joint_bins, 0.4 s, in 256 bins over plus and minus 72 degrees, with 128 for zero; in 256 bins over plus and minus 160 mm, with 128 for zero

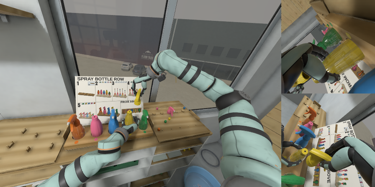R joints 88 85 -50 98 134 -87 16, 533 -276 252, -1 -1 -100, 70 72 -1, 10, tips 12 27 104, 18 49 106, 3 50 104. L joints 66 7 -58 93 10 -46 -20, 520 -227 106, 94 -28 -17, 28 96 0, 43, tips 12 -10 104, 18 -68 106, 3 -63 105. Torso joints 185. Base. Head -31 19. Camera 182 -51 489, 72 -49 -49, -51 -85 10

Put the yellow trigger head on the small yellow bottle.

125 115 130 123 136 123 106 0 128 128 128 128 128 128 128 128 128 128 128 128 128 128 128 128 89 128 128 128 128 128 128 128 128 128 128 128 128 128 128 128
